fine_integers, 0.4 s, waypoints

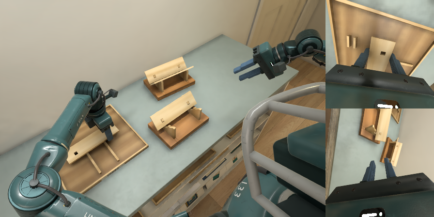R 471 -178 190, 43 61 -67, 39 55 74, 26. L 522 325 34, 1 0 -100, -93 -36 -1, 57. Base. Camera 20 260 672, 63 -20 -75, -35 -94 -3
47093,-17794,19013,8076,25433,11273,2638,52223,32465,3397,-25870,17758,-119,5705,0,0,0

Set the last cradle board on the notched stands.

47096,-17796,18994,8074,25432,11273,2638,49456,29122,9905,-21573,22995,-2309,4729,-22,-3,1
